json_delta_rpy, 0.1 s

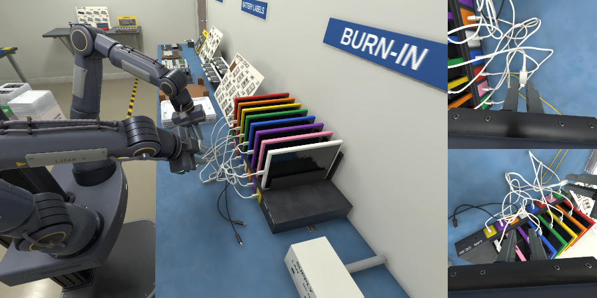R 482 -134 202, 57 41 -71, -1 87 50, 20. L 498 51 137, 28 -7 -96, -95 15 -29, 12. Base. Camera 432 -585 607, 20 74 -64, 97 -24 1

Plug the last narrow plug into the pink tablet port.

{"left": {"position": {"x": 1.1, "y": -2.7, "z": 3.0}, "rotation": {"roll": -0.3, "pitch": -1.5, "yaw": -3.4}, "grip": 0.07}}
